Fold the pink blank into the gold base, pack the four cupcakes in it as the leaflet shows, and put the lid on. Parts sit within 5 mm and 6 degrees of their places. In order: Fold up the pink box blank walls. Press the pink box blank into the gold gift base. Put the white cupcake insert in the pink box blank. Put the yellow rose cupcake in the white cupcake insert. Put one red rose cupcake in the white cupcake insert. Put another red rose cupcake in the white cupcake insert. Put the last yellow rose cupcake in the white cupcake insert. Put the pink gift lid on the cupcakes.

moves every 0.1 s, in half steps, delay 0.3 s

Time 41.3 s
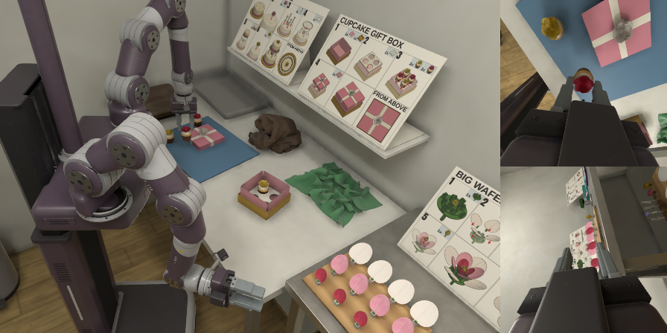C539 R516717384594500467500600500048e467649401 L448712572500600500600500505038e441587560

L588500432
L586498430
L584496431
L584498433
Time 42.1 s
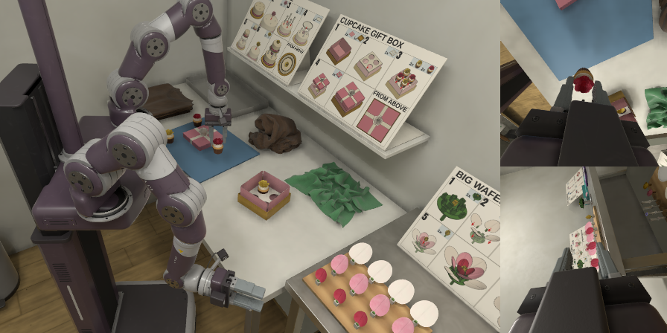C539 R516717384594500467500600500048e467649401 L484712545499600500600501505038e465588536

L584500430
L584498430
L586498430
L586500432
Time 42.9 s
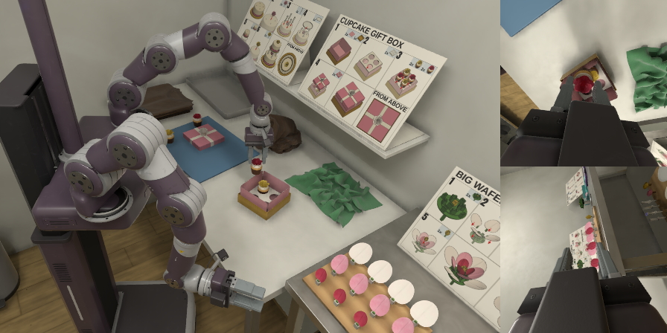C539 R516717384594500467500600500048e467649401 L520712517499600500600501505038e480598515

L541498466
hold
hold
hold
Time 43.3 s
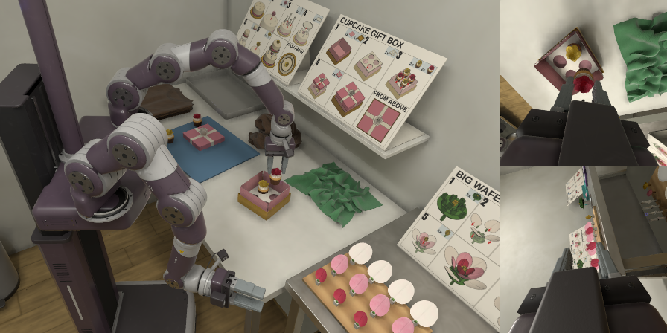C539 R517717384594500467500600500048e467649401 L534712506499600500600501505038e485606508

hold
L500498500
L501498502
hold
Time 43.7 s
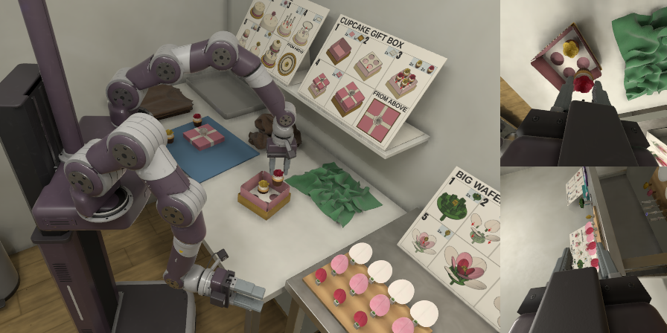C539 R516717384594500467500600500048e467649401 L534712506500600500600500505038e485606508

hold
hold
L494518501
L489540502502500500500
L491554502
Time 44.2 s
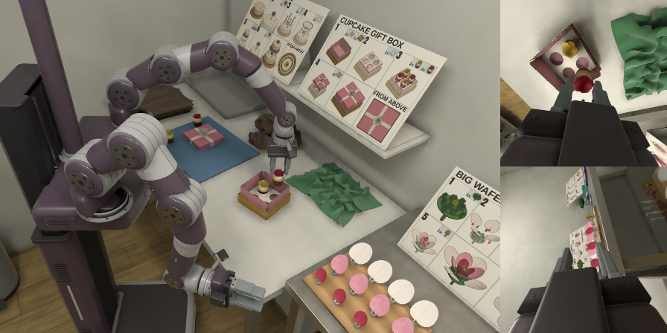C539 R516717384594500467500600500048e467649401 L534712506500600500600500505038e485606509

L496556501
L496558501
L498556501
L500544502
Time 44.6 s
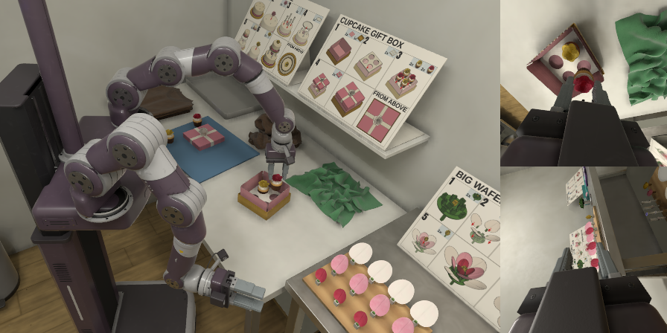C539 R516717384594500467500600500048e467649401 L533720506500600501600500505038e487611508

L500530502500500498514
L498516500500500498507
L498504500498500500496
hold
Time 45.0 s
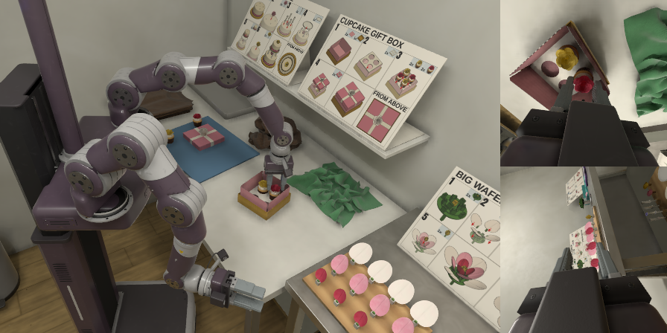C539 R516717384594500467500600500048e467649401 L533732506500600501600500505039e490621508

hold
hold
hold
hold
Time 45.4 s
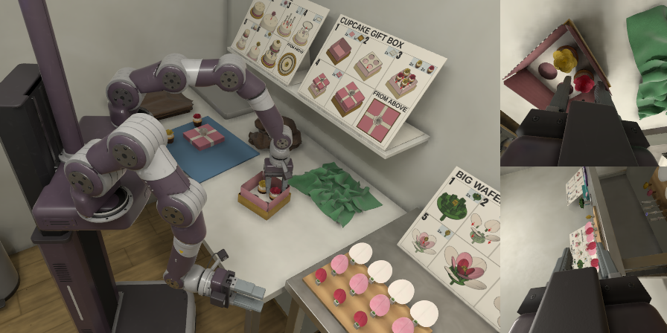C539 R516717384594500467500600500048e467649401 L533734506500600500600500505047e490622508

L498498501500500498503
L498494501
L498466501500500500496
L495436505
L482426524
L467436546
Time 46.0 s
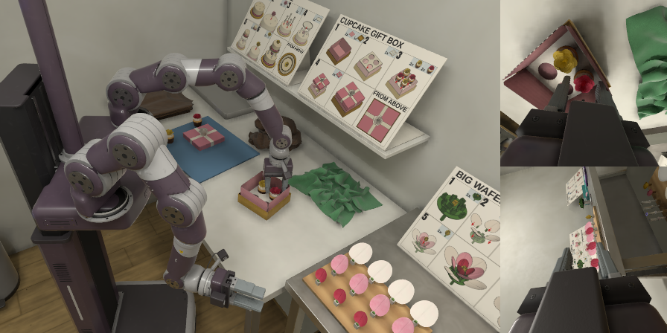C539 R516717384594500467500600500048e467649401 L533733506501600500600499505050e490621508

L451464569
L439488584501500502508
L435500592
L435498592
